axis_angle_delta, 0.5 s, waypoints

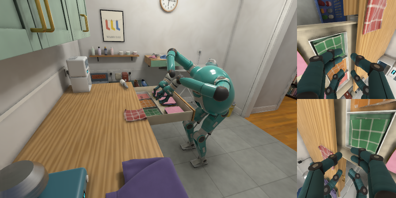R 597 81 941, 61 18 -77, -77 -10 -63, 20, tips 0 -19 145, 12 18 147, -12 18 146. L 596 159 942, 61 -18 -77, 77 -9 63, 20, tips 0 19 146, 12 -18 147, -12 -18 147. Base. Camera 941 1078 1433, -24 -86 -44, -97 25 3

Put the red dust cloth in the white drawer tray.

right position: 0.0 0.0 0.0; thumb: 0.0 0.0 0.0; index: 0.0 0.0 0.0; middle: 0.0 0.0 0.0
left position: 0.0 0.0 0.0; gripper: 2.0; thumb: 0.0 0.0 0.0; index: 0.0 0.0 0.1; middle: 0.0 0.0 0.0
base: -0.1 7.3 0.2
